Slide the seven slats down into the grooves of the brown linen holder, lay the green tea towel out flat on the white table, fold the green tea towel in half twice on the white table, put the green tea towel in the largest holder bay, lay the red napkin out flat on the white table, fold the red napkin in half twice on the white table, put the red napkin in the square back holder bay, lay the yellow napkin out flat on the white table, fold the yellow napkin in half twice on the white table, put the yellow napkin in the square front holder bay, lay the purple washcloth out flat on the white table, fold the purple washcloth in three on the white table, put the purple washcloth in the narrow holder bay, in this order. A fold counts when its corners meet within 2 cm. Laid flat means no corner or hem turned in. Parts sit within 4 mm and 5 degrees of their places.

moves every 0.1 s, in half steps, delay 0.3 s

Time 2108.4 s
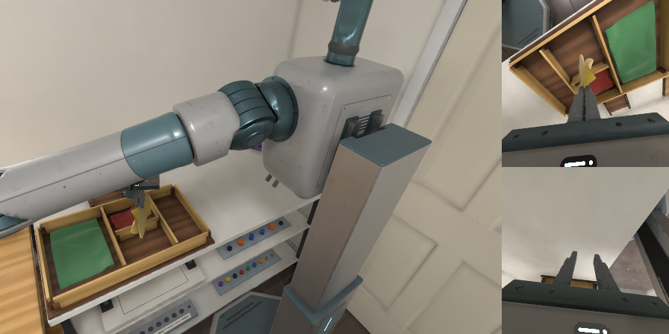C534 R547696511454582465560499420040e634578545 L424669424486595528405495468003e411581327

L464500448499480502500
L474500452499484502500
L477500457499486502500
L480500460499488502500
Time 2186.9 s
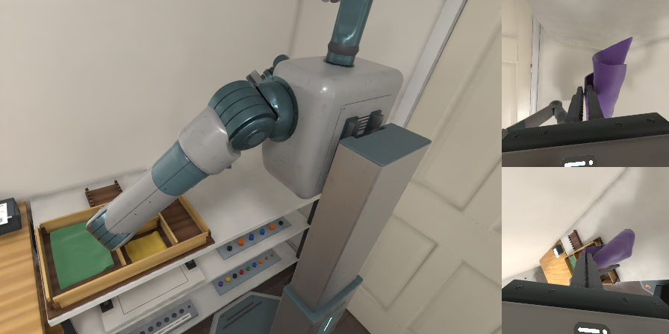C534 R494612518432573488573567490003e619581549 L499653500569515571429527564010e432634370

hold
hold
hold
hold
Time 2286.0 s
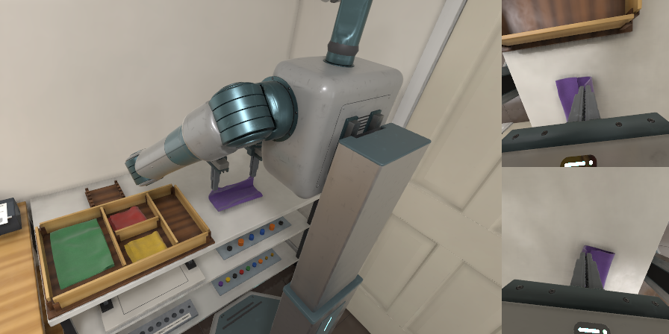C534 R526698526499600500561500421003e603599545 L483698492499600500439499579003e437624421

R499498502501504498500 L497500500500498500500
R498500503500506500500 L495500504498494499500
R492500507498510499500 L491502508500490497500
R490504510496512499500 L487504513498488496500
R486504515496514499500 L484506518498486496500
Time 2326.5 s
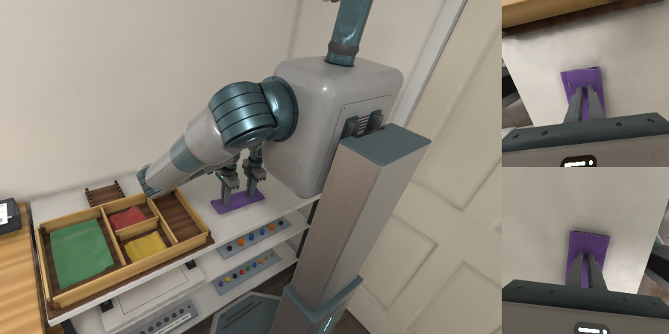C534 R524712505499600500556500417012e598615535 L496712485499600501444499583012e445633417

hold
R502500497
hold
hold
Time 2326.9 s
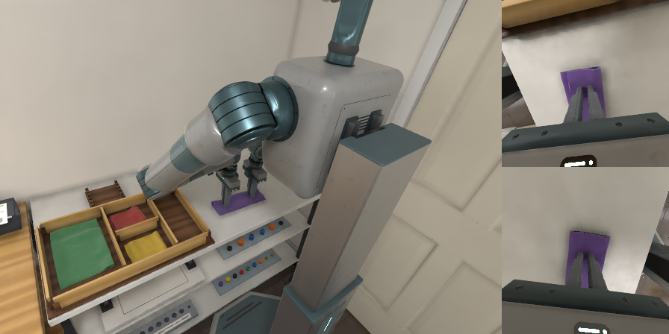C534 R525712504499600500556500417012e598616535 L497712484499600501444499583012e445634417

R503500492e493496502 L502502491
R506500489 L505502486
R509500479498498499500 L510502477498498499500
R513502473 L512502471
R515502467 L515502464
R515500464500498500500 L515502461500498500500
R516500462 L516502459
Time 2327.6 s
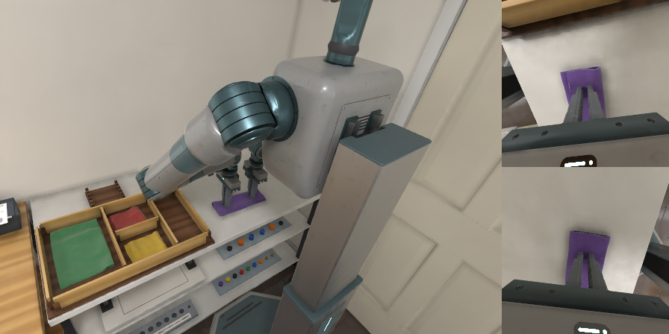C534 R526712502499600500557500418012e598615535 L497712482499600501443499582012e445634416

R516502462 L516502459
R516502462 L518502461498498499500
R515500464501498498500 L518502461
R516500462 L518502461
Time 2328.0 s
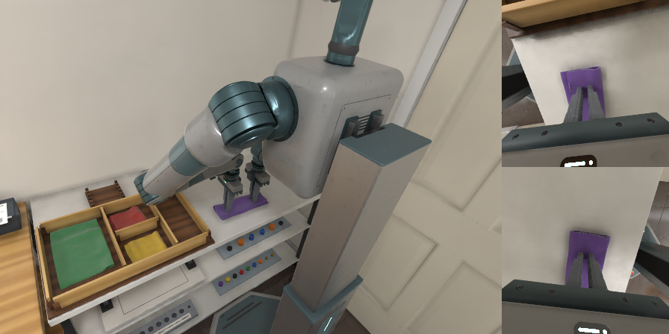C534 R528712496499600500557500418012e599617534 L500712476499600501443499582012e445635412

R516500462498498499500 L516502459498498499500
R516500462498498499500 L517502458
R516500462 L517502458
R516500462500498500500 L517502458499498502500
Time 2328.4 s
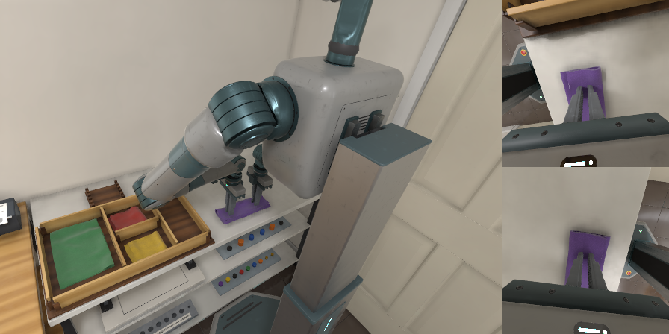C534 R531712491500600500558500419012e599619533 L503712471500600501442499581012e445637409

R518500463500498500500 L516502459
R518500463 L516502459
R517500465500498500500 L516502459498498499500
R514500465 L516502459
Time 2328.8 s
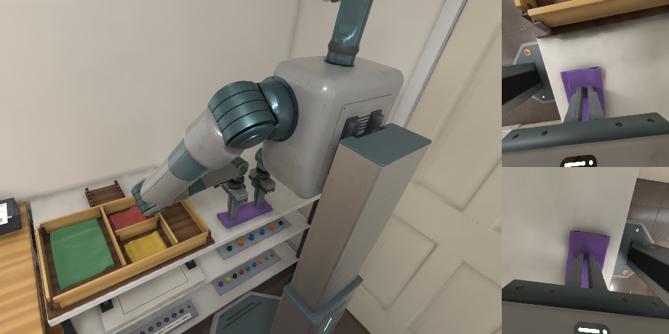C534 R533712485500600500559500419012e600621531 L505712465500600501441499581012e445639405

R515500464 L516502459498498499500
R515502464500498497500 L516502459
R517500465 L516502459500498500500
R517500465 L518500461
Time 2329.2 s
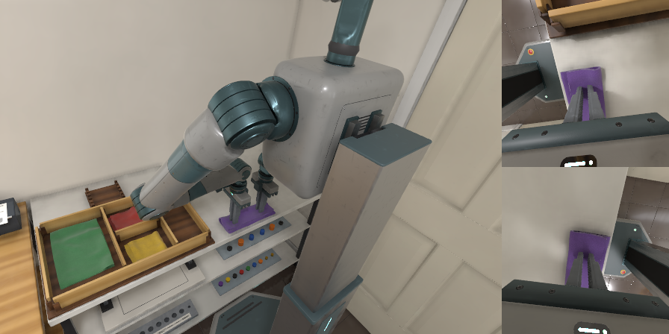C534 R536712480499600500560500420012e601623529 L508712459500600500440500580012e445640401

R515500467500498500500e498508493 L516500462498498499500
R513502473 L513502470
R510500480 L508502476
hold
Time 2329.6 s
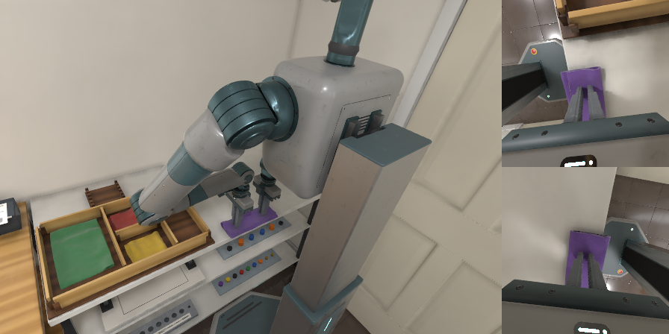C534 R538712475500600500560500420012e601625527 L510712453500600501440499580012e446642398

R503500492
L502502494
hold
hold
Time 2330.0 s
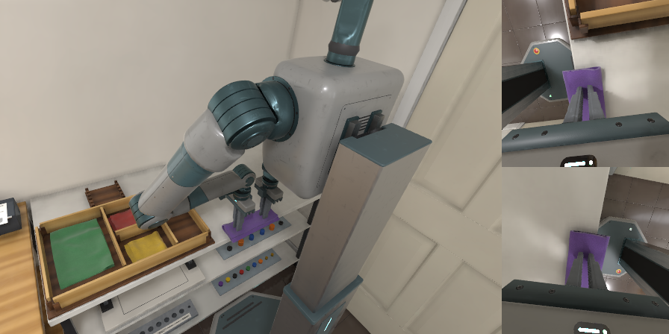C534 R540712472500600500561500421012e601626527 L512712450501600500439500579012e446642395

hold
R502498497 L501498496
R502496497 L502496497502500501500e495496506
R502492497500500503500 L501490498503500502500
R504486498502500504500 L503484500506498502504
R504482498504500505500 L503480500506498502500
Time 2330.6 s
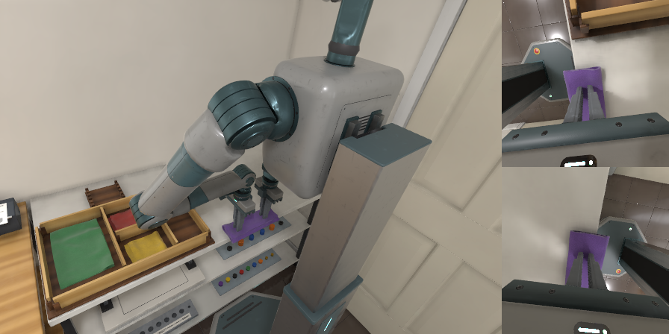C534 R540712471500600500561500421012e601626526 L512712450501600500439500579012e446642395

R502480497505500506503 L504478501507500500500
R502482497506500509500 L506480499512502501500
R504482495509498512509 L505480496516502502506
R509484492514498518500 L507484490524502505500
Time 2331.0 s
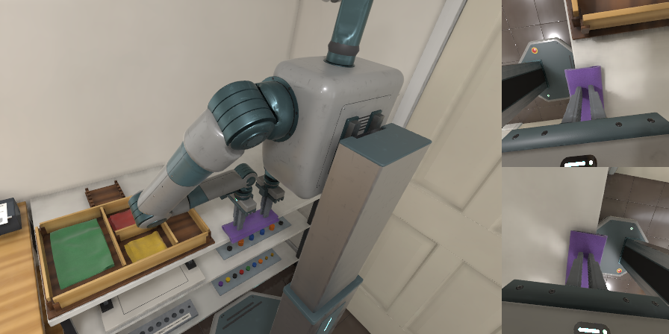C534 R540710471498600501561502421012e602626527 L512710450499600503439497579016e446642396

R511486486517498523507 L510486487530502507507
R513488483522498527500 L513488483535504507500
R513488480523498530507 L516488482540504508508
R513488480524498531500 L515488481540506508500
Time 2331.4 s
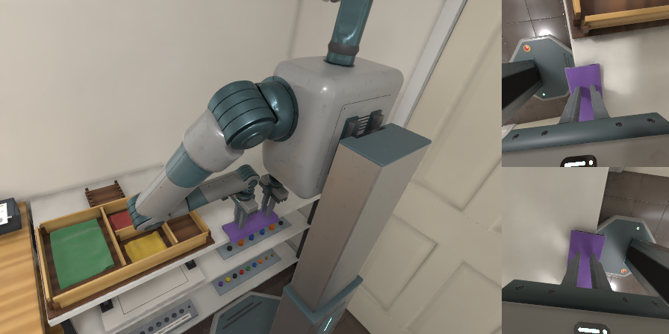C534 R541707471490599506561511422030e605627526 L513707449498599513440488579029e445642393

R513488480524498531508 L515488481541506509507
R512490481524496531500e538524464 L513490483541506509500
R511494483524496531508e537522465 L512496481541506509508
R510500487525496529500e534520465 L509502484540508510500
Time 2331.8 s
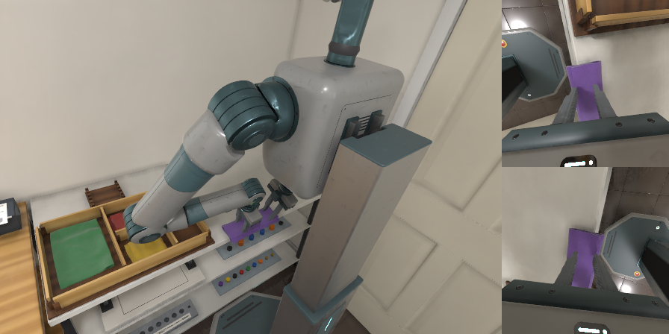C534 R543705468473595519558531425045e612631521 L516705447494594535443468576044e445644384

R510508487525494529507e534522463 L508508486540510510508
R507514488525494529500e531520463 L510514487539512512500
R507516488525494529507e528520463 L510516487539512512506
R506518489525494529500e524520463 L508518489537510511500
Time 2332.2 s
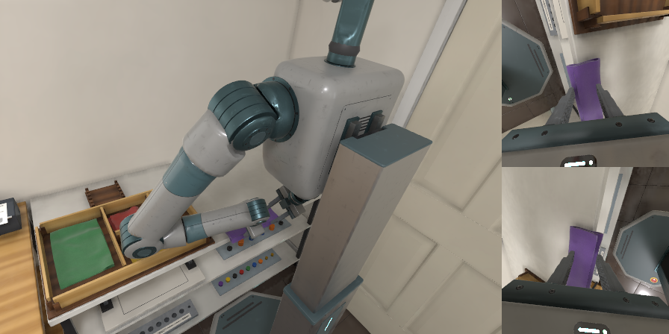C534 R545705465457585530553551432060e619635515 L517705444490583555448448568060e446645373

R507518490523494525504e518518466 L506518492534510511504
R502520497519494522500e509516474 L502520497527508508500
R499522502515496517500e503512482 L499522502520506507500
R493524510510498510500 L494524508514504505500
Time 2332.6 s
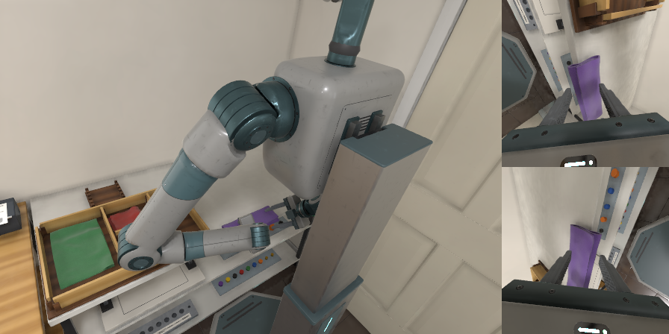C534 R546707464442571540545569443070e624638509 L519708443489568573456431558070e448646365

R490524513508500506500 L490524513509502504500
R491522516505500504500 L489522514506500505500
R491518516503500502500 L488516516
R488510516 L488508516
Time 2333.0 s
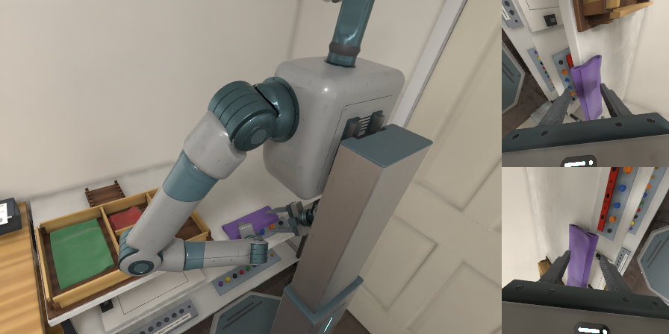C534 R545711464435562544539577449070e625641505 L518711443489558580461423550070e449646362

R488504516502500501503 L488504516
R490500513 L490500513e492496514
R494500508500500500496 L494500508
L496498505
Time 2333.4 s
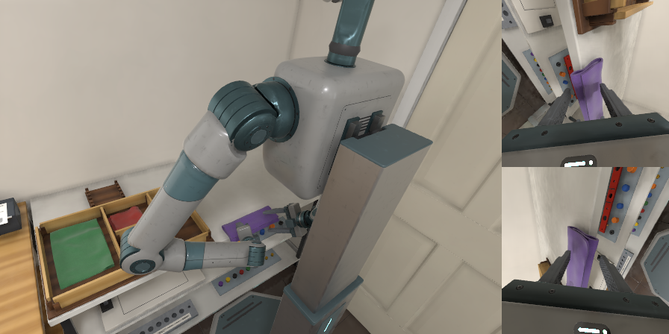C534 R544714467434560546538579451070e624641505 L516714446487556582463421549070e450647363

hold
hold
hold
hold
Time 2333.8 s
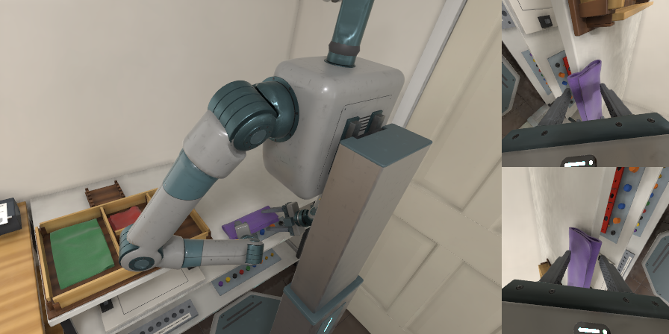C534 R542714469434560546538579451069e623641506 L515714448487557581462421549070e449646365

hold
R500498500502500501503 L501498498502500501503
R500496500502500501494 L501498498503500500493
R500496500 L501496498
R500494500500500500490 L501496498501502498486
R499492502 L501494498
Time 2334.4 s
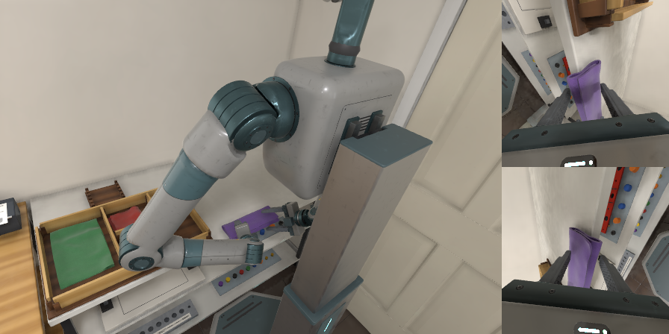C534 R542714469434560546538579451069e623641506 L515714448487556582463421549073e449646365

R499492502501500498485 L500494500500502500495
R499492502 L501494498
R500492500500500500495 L501494498500500500495
R498492499
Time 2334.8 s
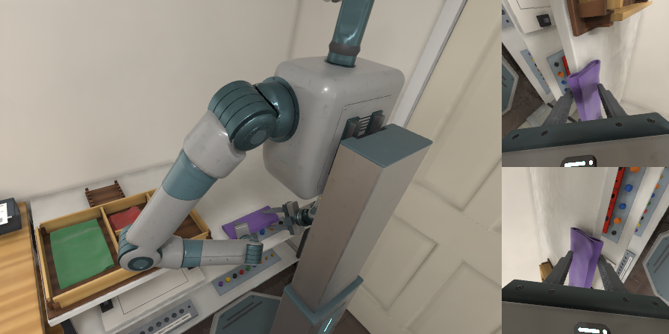C534 R542713469434560546538579451054e623640506 L515714448488556582462421548054e448646365

R500494497500500500495 L501494498500500500495
hold
R502496497500500500495 L500494497498500499495
R502496497498500499500 L501496496
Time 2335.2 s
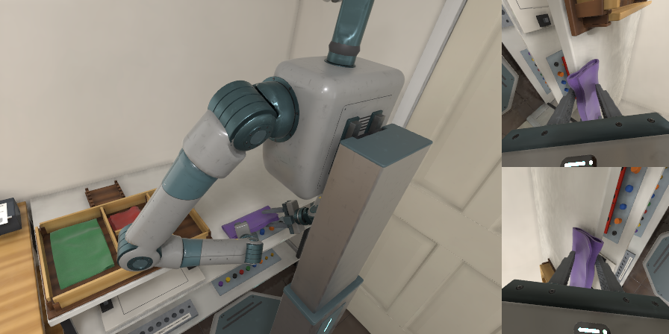C534 R542712469434560546538579451044e623640506 L515713448488556582462421549044e448646365

R502494497498500499495 L502496497498500499495
R502496497498500499500 L502496497498500499500
R502496497498500499496e495498506 L502496497497500498496
R502498497497500498500
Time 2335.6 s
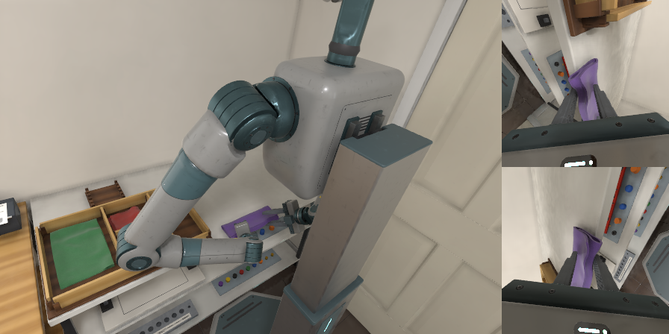C534 R542712469435560546538578451034e623640506 L515712448489557582462422549034e447645364

R502498497497500498496 L502498497497500498496
R502498497497500498500 L504498495
L504498495497500498497
R502498497498500499500
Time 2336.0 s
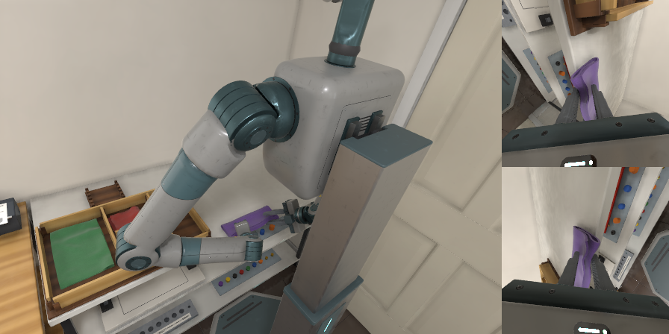C534 R542712469435562545539577450026e623640507 L515712447489558581461423550026e447645364

hold
hold
R500498497500500500503
hold
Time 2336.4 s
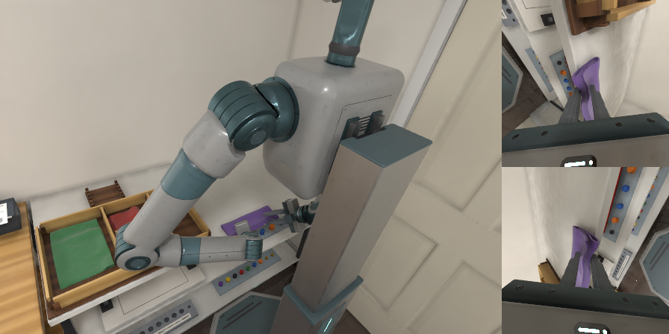C534 R542711468436563544540576449026e623639508 L515712447490559580460424552023e447645364

R500498497500500500497 L501498498500500500504
R501498498
L501498498500500500497
hold
hold
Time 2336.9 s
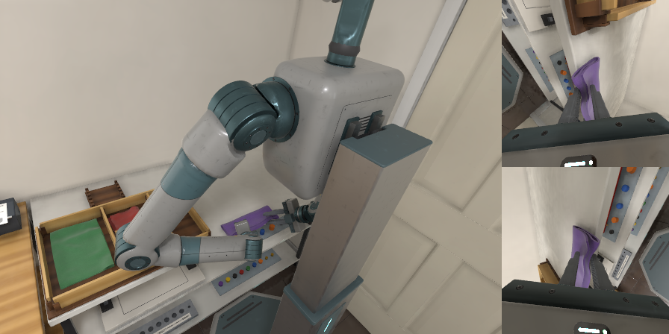C534 R542711468436563544540576449024e623639508 L515712447490559580460424552027e447645364

R501500498
R501500498500500500496 L501500498500500500496
R502500497498500499500
R504500495498500499496 L502502497500500497496
R504502495 L501502496
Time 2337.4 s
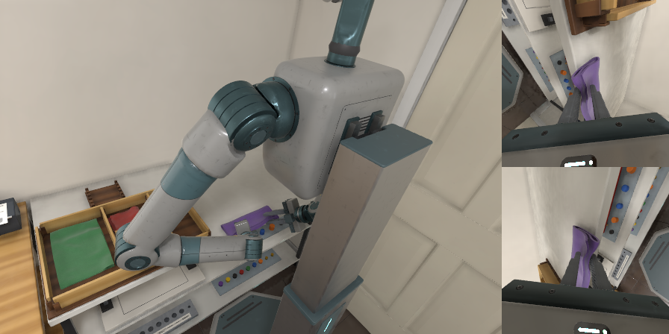C534 R542711468436563544540576449024e623639508 L515712447490560580460424552024e447645364

R504502495497500500496 L501504496498500499496
R504502495 L501504496
R504502495498500499497 L502502497498500499497
R502500497498500499500 L502502497
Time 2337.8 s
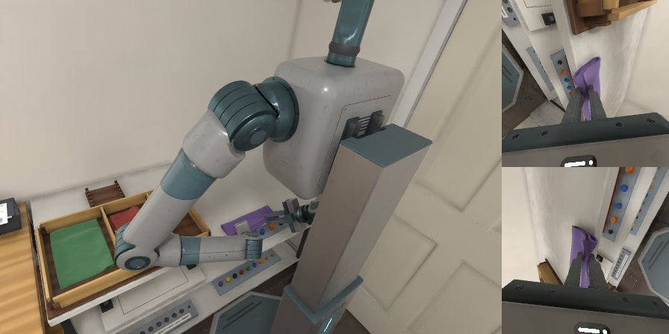C534 R543712468436564543540575448016e623639508 L516712447491560580459425552016e447645364

R502500497498500499497 L501500496498500499497
hold
R501500498
hold
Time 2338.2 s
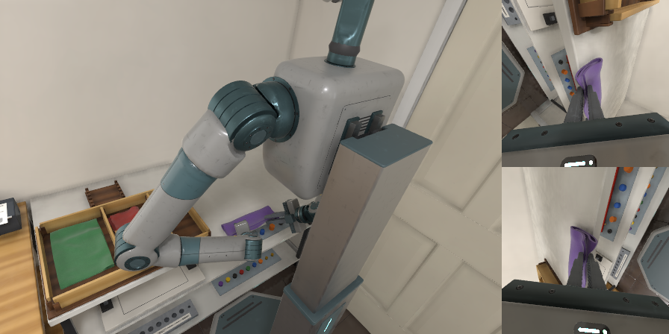C534 R543712467437564543541575447011e624639508 L516713446491560579459425552011e447645364

L501502498500500500497
L501502498500500500506
L500502497500500500506
hold
L500500497
R500498500
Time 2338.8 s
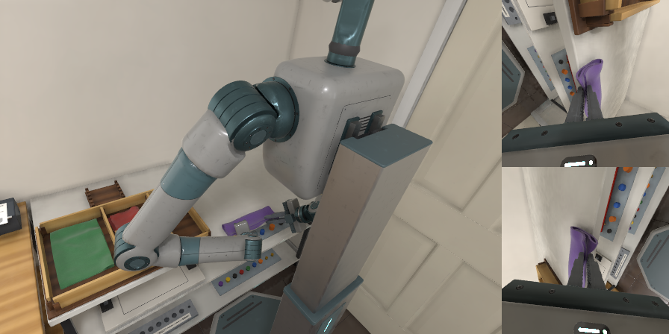C534 R543712467437565542541574447009e624639508 L516713446491560579459425552009e446645364

R500494500 L498496499
R499488502 L497490500
R498484503 L498486503e492494511
R496482505498502499497 L496482505e489494512
R495480506 L495480506498500499500
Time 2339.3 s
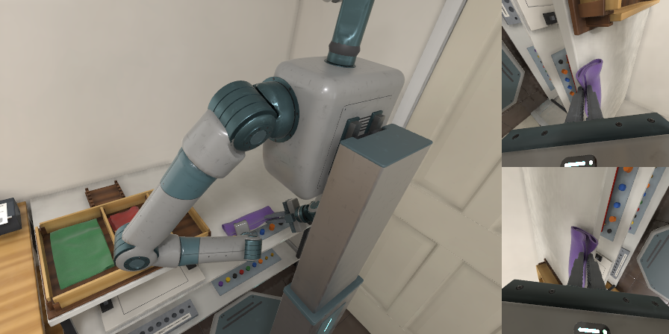C534 R543712467437565542541574447009e624639508 L516712446491560579459425552008e446645364

R495478506 L495478506
R497478508 L496476505
R498478506500500500500 L496478505
R496482505e495492514 L498482503
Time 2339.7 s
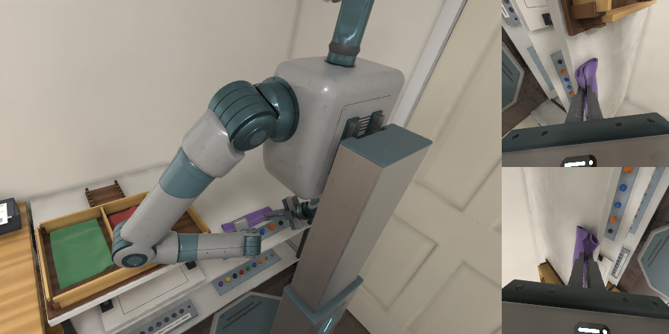C534 R542709468437565542541574446008e624638509 L515710447492561579459426553008e445644365

R498486503 L496486502
R498490503 L497492500
R500494500 L497494500
hold
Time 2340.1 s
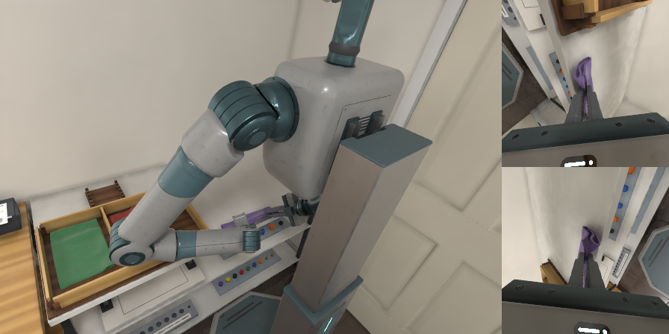C534 R541706470437566542541573446008e624637511 L514706448492561579458426553008e443643366

hold
hold
R500496500 L500496500500498500500
R498492503500498500500 L499492502
R495484506 L496486505
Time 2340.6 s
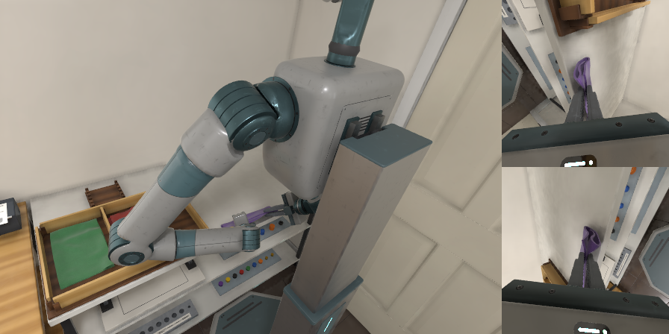C534 R541705470437566542541573446008e623636512 L514705449492561579458426553008e443642366

R493480510501496498500 L495480506499496502500
R490476513 L493476510
R489472514500496500500 L492472511497496500500
R489472514500496500500 L492470511500496500500
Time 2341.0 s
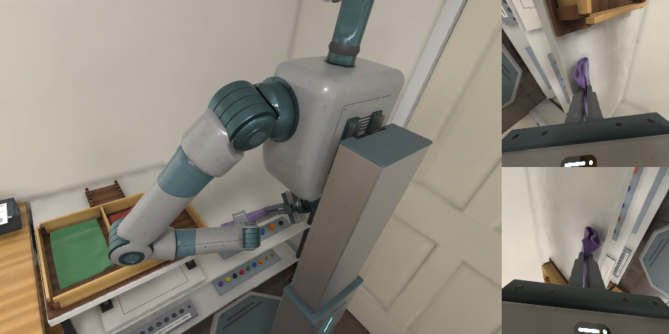C534 R541703471437566541541573446008e624636512 L513704449491561578458426553008e443642366

R489470514500496500500 L492470511500494500500
R489472514500494500500 L492472511500494500500e497498513
R487472513502494501500 L490474510500492500500
R482474514502490501500e490476530 L490476507500490500500
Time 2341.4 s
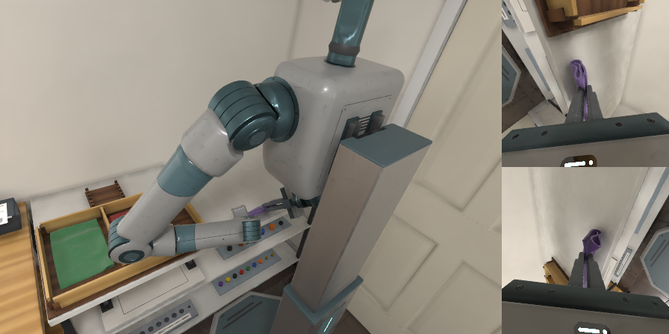C534 R539699473436566540543573447008e624633515 L512700451490562577457427553008e442642367

R478476516500488500500 L488476506500488500500
R474478518500486500500 L486478505500486500500
R471480518500484500500 L485478503500484500500
R468480519501482498500 L485480503500482500500
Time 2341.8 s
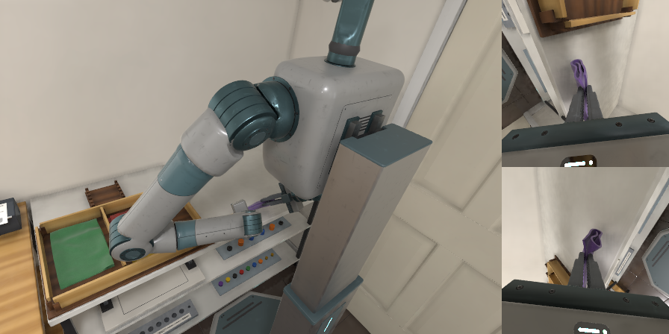C534 R536695476435566537545573449008e623630519 L510696453486563577454427551008e442642368

R467480517500482500500 L485480503502480501500
R468480516500482500500 L485480503502480501500
R468480516500482500500 L486480502502480501500
R469480517500480500500e484456538 L486480502500482500500
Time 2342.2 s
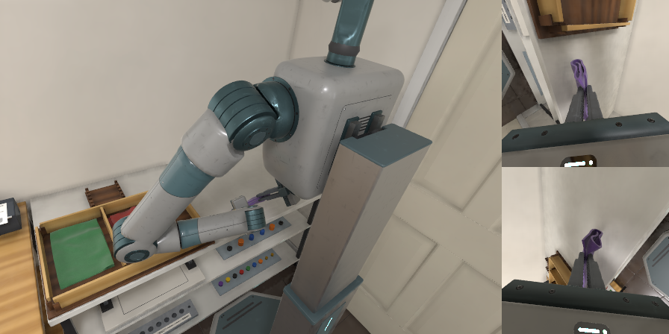C534 R531692479432566531550573453008e621624525 L508692454479563575450427547008e444644368

R469480517500480500500e481454538 L485480503500482500500
R468482516500480500500 L483482502500480500500
R466484515500480500500 L483484502502480501500e520510513
R463486512500478500500 L486486499502478501500e523512513
